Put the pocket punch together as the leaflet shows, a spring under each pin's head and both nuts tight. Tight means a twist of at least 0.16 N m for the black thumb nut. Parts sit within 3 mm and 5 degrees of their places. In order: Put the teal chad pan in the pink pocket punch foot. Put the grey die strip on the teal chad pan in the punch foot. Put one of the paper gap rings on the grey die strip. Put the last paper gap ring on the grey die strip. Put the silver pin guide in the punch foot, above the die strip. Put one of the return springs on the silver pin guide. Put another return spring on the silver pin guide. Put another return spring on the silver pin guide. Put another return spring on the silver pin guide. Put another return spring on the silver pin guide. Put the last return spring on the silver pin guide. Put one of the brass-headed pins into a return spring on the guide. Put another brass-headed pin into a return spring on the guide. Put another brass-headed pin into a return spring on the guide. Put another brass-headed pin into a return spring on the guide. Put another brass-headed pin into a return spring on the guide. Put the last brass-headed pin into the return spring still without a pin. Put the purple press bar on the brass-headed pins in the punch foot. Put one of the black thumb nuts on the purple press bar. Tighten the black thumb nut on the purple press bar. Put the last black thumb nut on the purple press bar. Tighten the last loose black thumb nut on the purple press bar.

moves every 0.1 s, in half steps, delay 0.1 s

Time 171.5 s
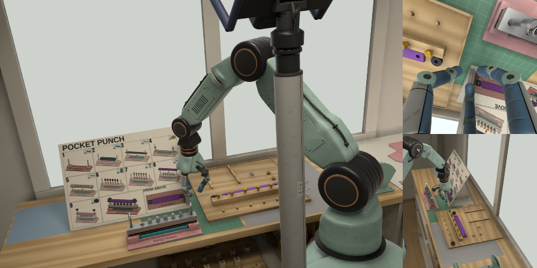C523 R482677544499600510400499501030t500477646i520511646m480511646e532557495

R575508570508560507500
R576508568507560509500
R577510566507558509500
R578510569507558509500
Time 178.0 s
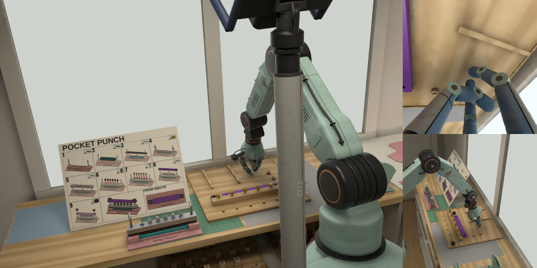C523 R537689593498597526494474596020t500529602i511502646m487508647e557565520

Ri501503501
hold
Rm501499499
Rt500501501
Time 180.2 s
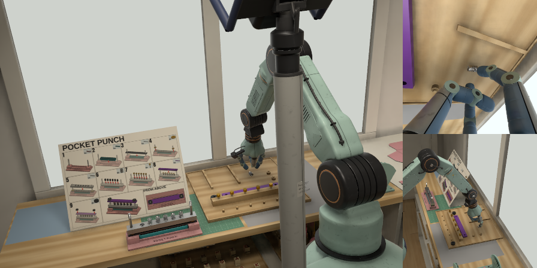C523 R538686593498597526494474596033t500528603i520511647m480511647e557563519

hold
hold
hold
R500504500500490500500
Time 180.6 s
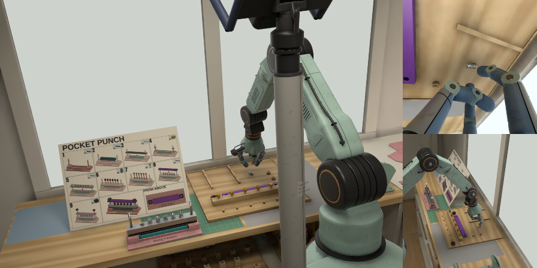C523 R538684593498597526494474596033t500528603i520511647m480511647e558563518

R499510502500474500500
R500514504500466500500
R500516504500464500500
R499520502500476500500
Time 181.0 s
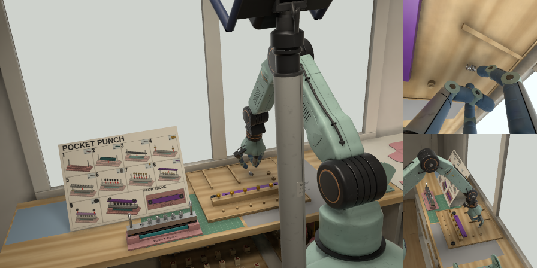C523 R537686594494597525478474594033t500528603i520511647m480511647e558564519

R500526500
R500526500500498500500
R500520500
R500512500
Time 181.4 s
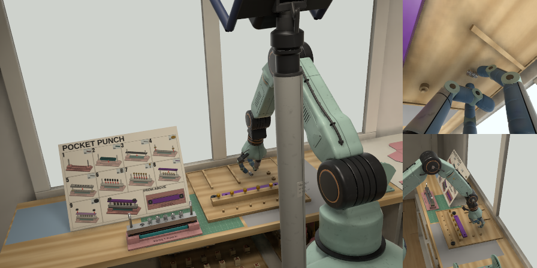C523 R537691594492597524468474591033t500528603i520511647m480511647e559567522

hold
hold
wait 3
R500502500
hold
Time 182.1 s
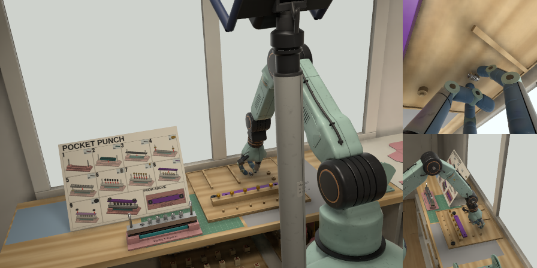C523 R537693594492597524468474591033t500528603i520511647m480511647e558567523

R499502502
R500502500
R500502500
R500502500
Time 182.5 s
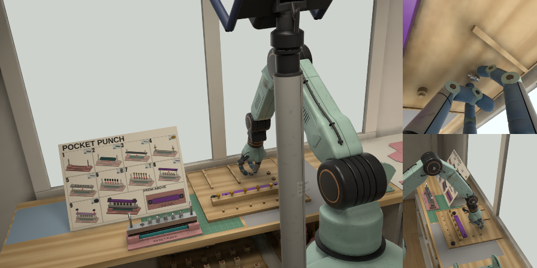C523 R537693594492597524468474591033t500528603i520511647m480511647e558568523

hold
hold
R500502500
hold
R500502500
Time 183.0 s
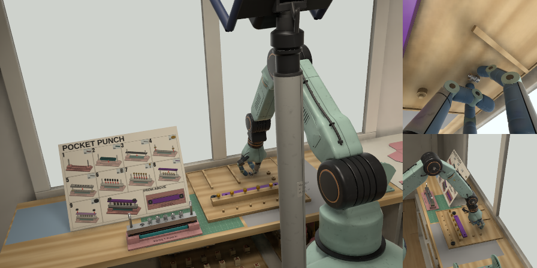C523 R537694594492597524468474591033t500528603i520511647m480511647e558568523

R500502500
R498504499
hold
R500500500i501500500
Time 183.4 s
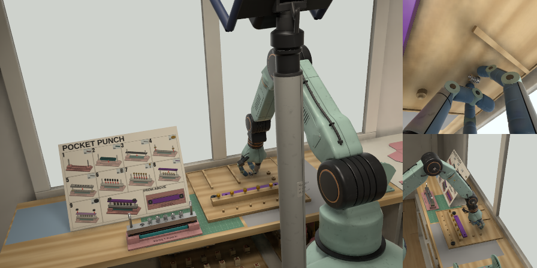C523 R537694594492597524468474591033t500528603i519511646m480511647e558568523

Rm501500500
hold
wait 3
Ri494496500m506496500
R500498500
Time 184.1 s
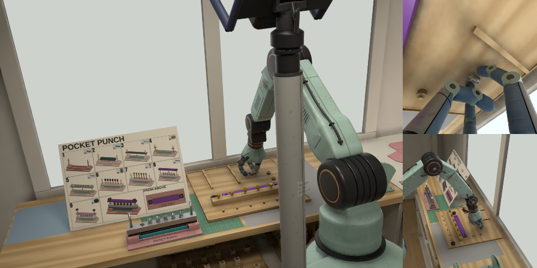C523 R537694594492597524468474591033t500528603i520511646m481511647e558568523

Ri492496500m508495500
Ri494497500m505497500
Ri498499500m502499500
Ri498499499m501499499
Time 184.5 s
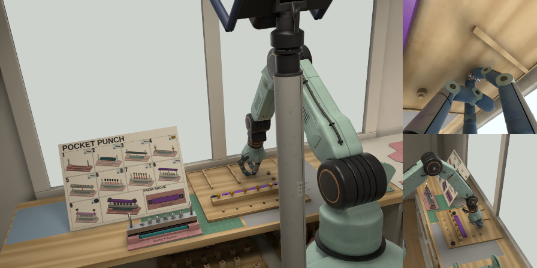C523 R537694594492597524468474591023t500528603i513507647m487507647e558568523

Ri499500499m501500498
Ri499500498
Rm501500498
Ri499501498
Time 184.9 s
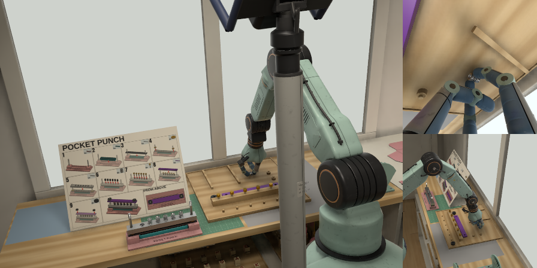C523 R537694594492597524468474591023t500528603i513507646m487507646e558568523

Rm501501500
Ri500501501m501501501
Ri497498502m503500502
Ri493495500m506497501
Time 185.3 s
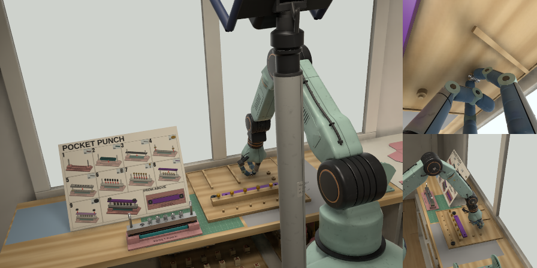C523 R537694594492597524468474591024t500528603i513509646m487508646e558568523

Ri493495500m507496500
Ri493495499m507496499
R500504500i493496498m507496497
Ri493497495m505497496
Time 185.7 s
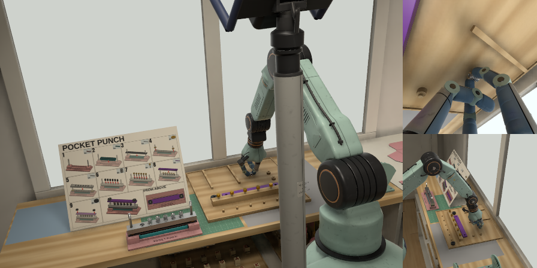C523 R537693594492597525468474591020t500528603i512506649m488506649e558568523

Ri496501497m501501498
Ri498504498m499504498
hold
Ri500501500m502500499
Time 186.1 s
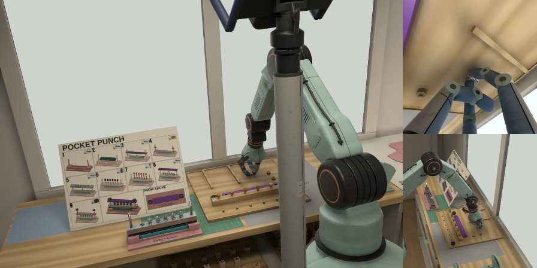C523 R537694594492597524468474591022t500528603i512507647m486508647e558568523

Ri500499500m505498499
Rt500500498i500497500m507496499
Rt500500497i500497499m508496498
Ri498497499m508496498
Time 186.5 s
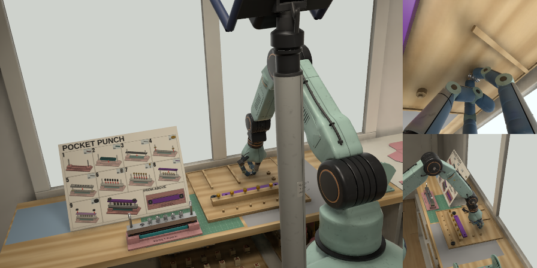C523 R537694594492597524468474591022t500528601i513507647m488507647e558568523

Ri496498498
Rt500500501i494500498m505499498
Ri491501497m503500497
Rt500500502i489502496m500503498
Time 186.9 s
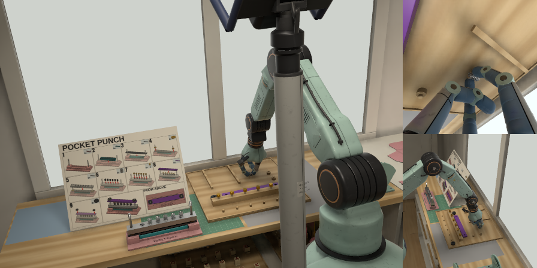C523 R537693594492597524468474591021t500528600i514506647m490505647e558568523

Rt500500502i488503496m498504498
hold
hold
hold
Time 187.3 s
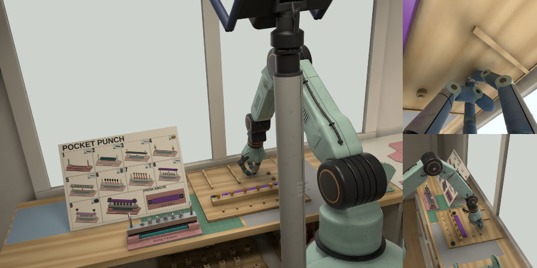C523 R537694594492597524468474591024t500528603i508510645m483509647e558568523

hold
R500498500
R500494500
R501488498t500500498i507496502m507496500
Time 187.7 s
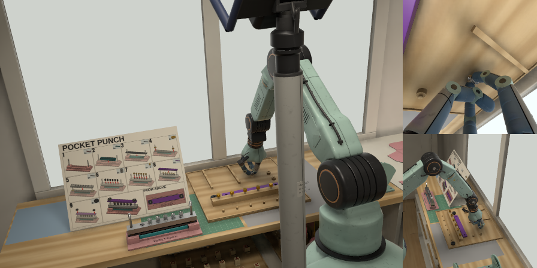C523 R537693594492597524468474591023t500528603i506510645m483510646e558568523

R501484498t500500499i513493503
R500480500i515494503m506495500
R499478502t500500501i503499501m502498500
R500502500i496503499m499500500
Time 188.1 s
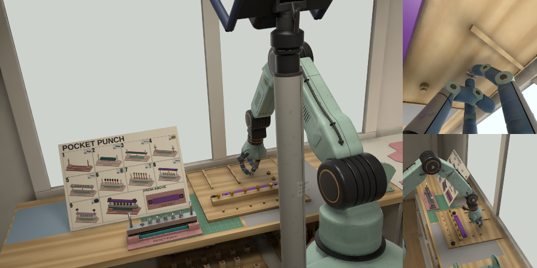C523 R537690594492597524468474591023t500528601i518503648m490506646e559566522

Ri494503499
R500506500t500499498i496502499m498501500
Rm499501500
hold
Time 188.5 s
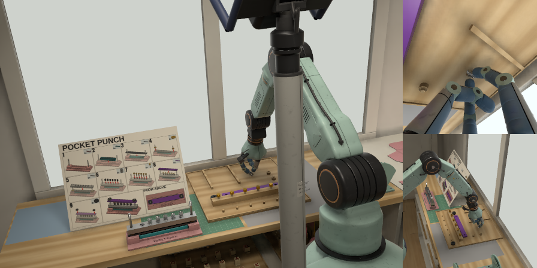C523 R537690594492597524468474591021t500528601i513507647m489506646e559566522

Ri504503500m496503500
Ri507505500m492505500
Rt500501501
hold
Rt500501502i502501500
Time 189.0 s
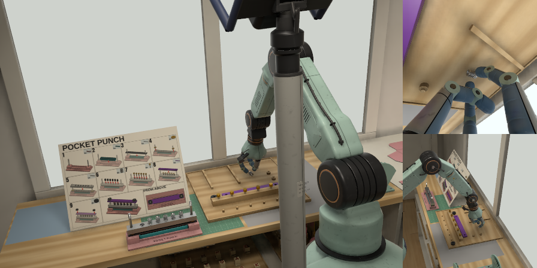C523 R537690594492597524468474591030t500528600i518511647m482510646e559566522

hold
Rt500500501
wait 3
R500476500
R503456499
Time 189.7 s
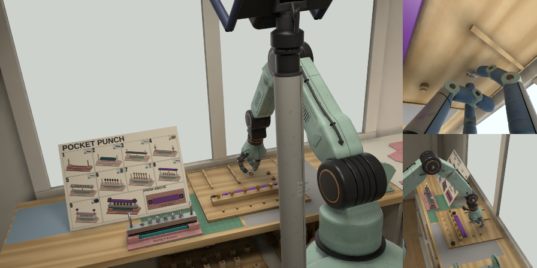C523 R537690594492597524468474591033t500528603i520512647m480511647e559566522

R503468499
hold
R499500502
hold
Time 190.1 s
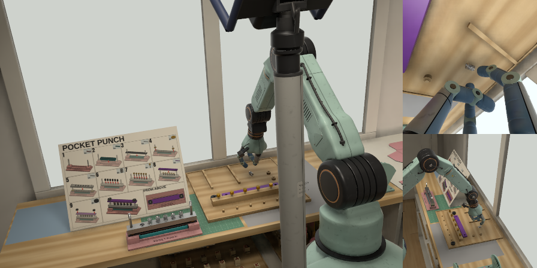C523 R537684594492597524468474591033t500529602i520512647m480511647e560563519

R500502500
R500514500
R501528503500502500500
R501536503
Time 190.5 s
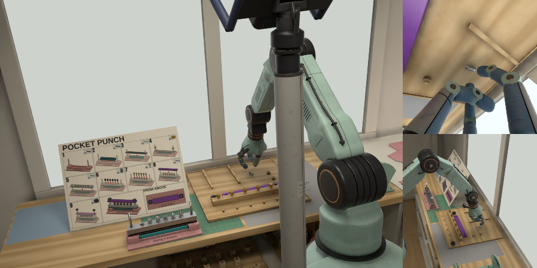C523 R537686594492597524468474591033t500528603i520512647m480511647e559563520

R502536501
R500526500
R500516500
R500510500
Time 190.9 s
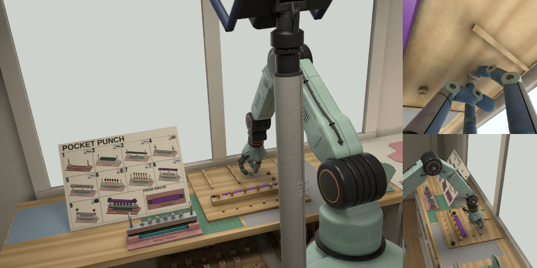C523 R538693594492597524469474592033t500529602i520512647m480511647e559568523

R500506500
R500504500
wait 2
Ri493496501m507496501
hold
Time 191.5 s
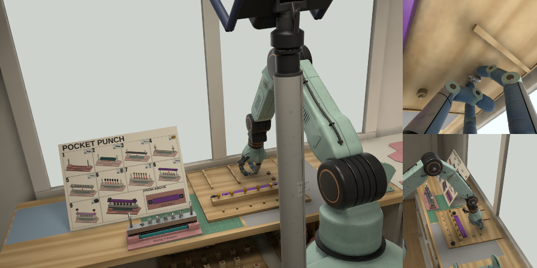C523 R538694594492597524469474591033t500529602i520512646m480511646e558568523

Ri494496501m505496501
Ri499498501m500499501
R501506498i502499501m497500501
Ri504499501m496500501
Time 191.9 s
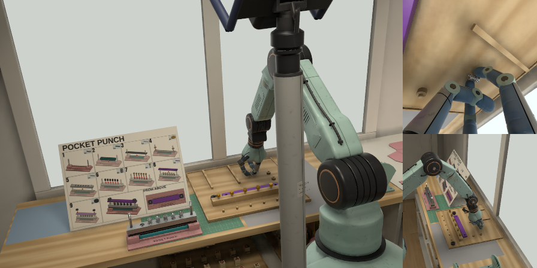C523 R537693594492597525469474591026t500528603i515509648m485509648e558568523

hold
hold
hold
Ri503502500m497502500
Ri504502500m496503500
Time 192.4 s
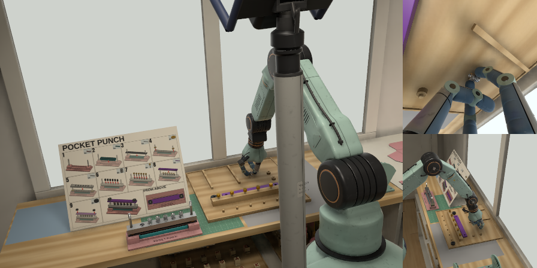C523 R538693594492596525469474591027t500529602i516510648m484509648e558568523

Ri505503500m495503500
Ri507503502m494503502
Ri507502503m494501503
Ri505500503m496500503
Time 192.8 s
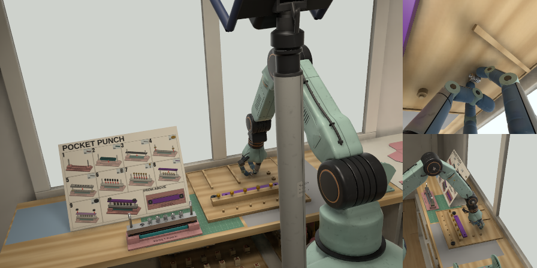C523 R538694594492597525469474591031t500529602i518512647m482511647e558568523

hold
hold
hold
R500504500
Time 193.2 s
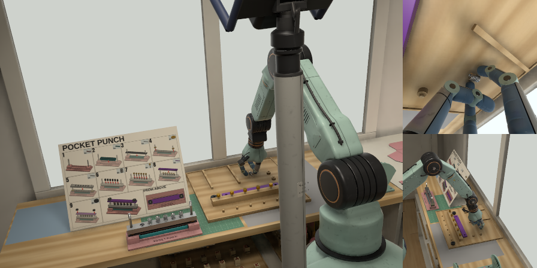C523 R538693594492597525469474591032t500529602i519512649m482511649e558568523

R500500500
R499500502492500499500
R498500504479500494500i496498498m503498498
R500500506470500490500i492497496m506497496
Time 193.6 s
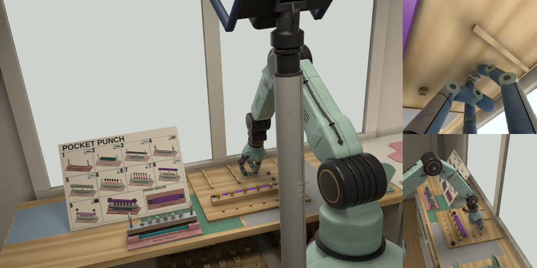C523 R538693594492597522469476592034t500529602i521512650m480511650e558568523

R499502508468500489500i490497496m508497496
R498504506474500489500i498500499m502500498
R500500500500500500500i504502500m497502500
Ri509503501m493503501
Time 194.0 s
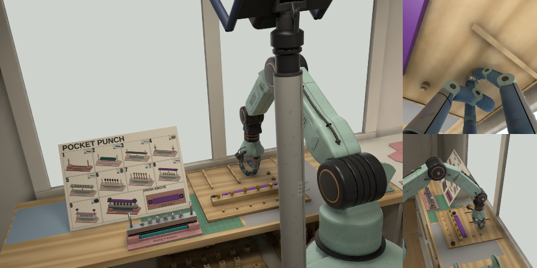C523 R537693595499600501468499595025t500528603i513509646m486509646e557577529

Ri510504502m493503502
Ri504501500m497501500
Ri499500500
Ri498499499m501500499
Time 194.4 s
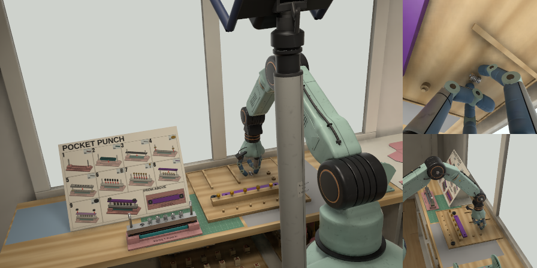C523 R538693595498600505468494595036t500529602i522512648m479512647e557575527

hold
R500502500
hold
hold
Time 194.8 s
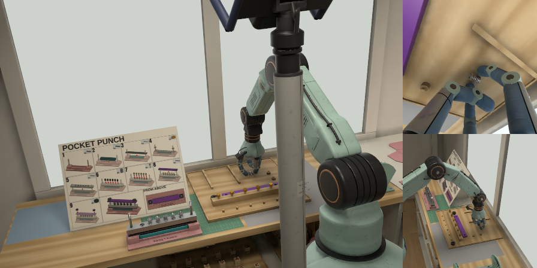C523 R538693595498600506468494595033t500528603i520511647m480511646e557575527

hold
Ri492495500m508495500
hold
Ri492496500m507496500
Ri491496499
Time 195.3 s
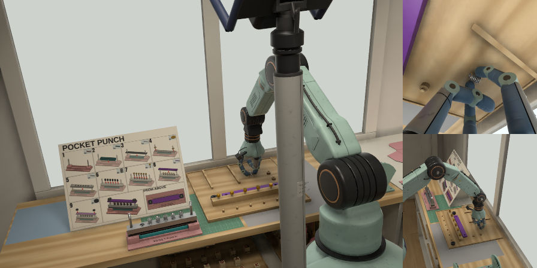C523 R538693595498600506468494595026t500529602i515508647m485508647e557575527

Ri490496498m503499500
Ri490496497m505498499
Ri491497496m507498498
Ri494499496m509498496
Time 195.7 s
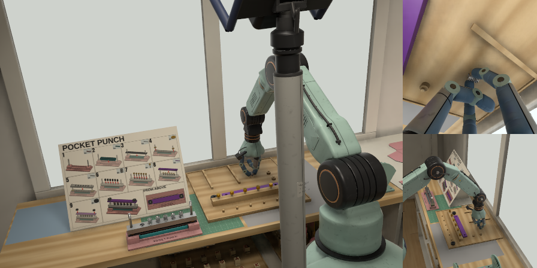C523 R537693595497600506468494595021t500529602i511505648m486507648e557575527

Ri497503497m511498495
Ri500506498m512498494
Ri499507498m513499494
Ri496506497m511499494
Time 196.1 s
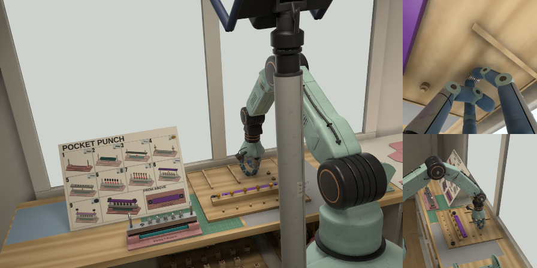C523 R538693595498600506468494595022t500529602i514507647m489506646e557575527

R500498500i492502497m508500496
R500484500500494494500i488496497m503501499
R498472499501486487500i493493499m498502502
R496476500502470475500
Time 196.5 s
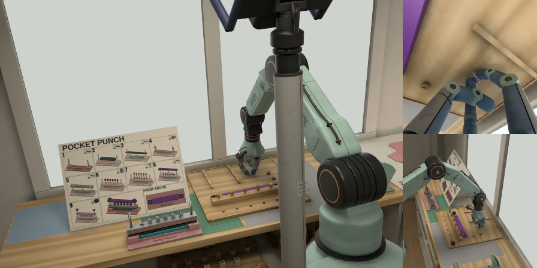C523 R538692595499600506466494594022t500529602i514513647m492506644e557574527

R496490500500458463500
R496496500498454458500t500500498i501497500m497500501
R496496500494452457500i502499501m497499501
R500500500499502502500i502500501
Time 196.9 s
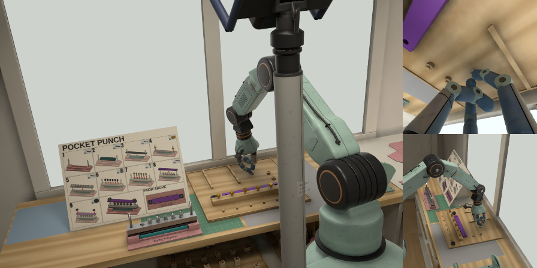C523 R537689595521597508441506581019t500528602i509507646m490507646e550575525

hold
Rt500500501
hold
Rt500500502
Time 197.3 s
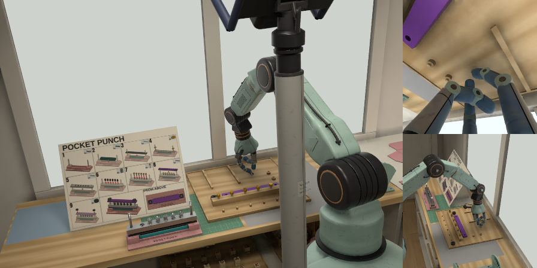C523 R538689595520598508442506581021t500529601i511506647m488507647e550575525

hold
R502492501500504504500
R502482501499510508500t500499498
R504470502497518514500t500499497
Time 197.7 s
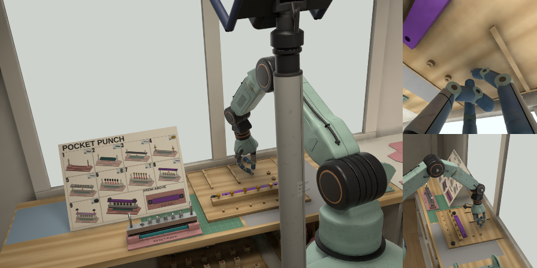C523 R537688595519598507443505582021t500528603i511506647m488507647e551575525

R504460502494526519500
R504460502495528522500
R504468502495528522500
R502480501496520516500t500500501
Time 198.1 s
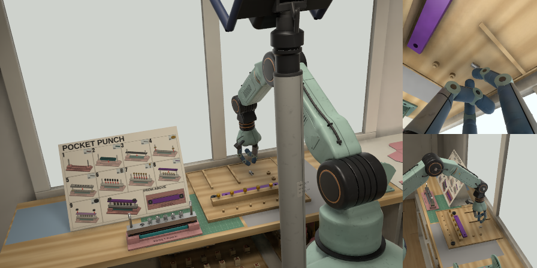C523 R538680595507600503457501590020t500528600i511506647m488507647e556570524

R502492501497508507500
Rt500501502
Rt500501502
R500500500t500500501
